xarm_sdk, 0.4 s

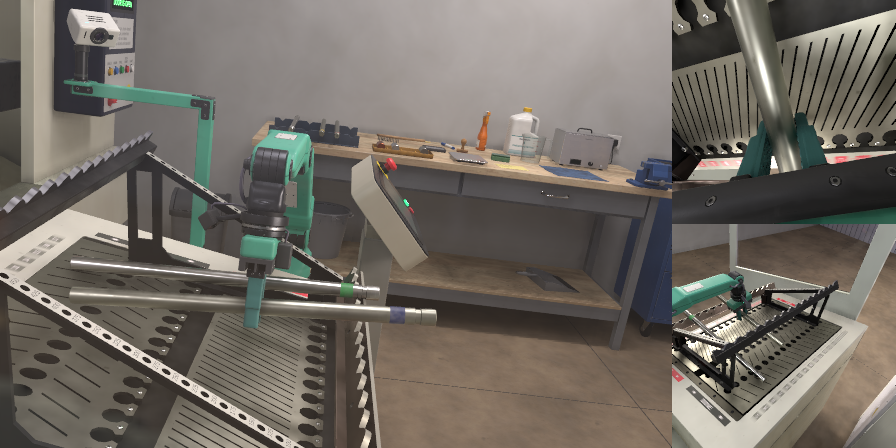R 638 -19 1010, 20 -1 -98, -98 1 -20, 25. Camera 1530 56 1415, -96 3 -27, 0 99 13
arm.set_servo_cartesian([637.9, -19.3, 1009.7, -168.2, -0.3, -90.4])
arm.set_gripper_position(191)

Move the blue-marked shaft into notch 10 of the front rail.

arm.set_servo_cartesian([591.9, -77.3, 1006.4, -176.6, -0.5, -90.2])
arm.set_gripper_position(0)
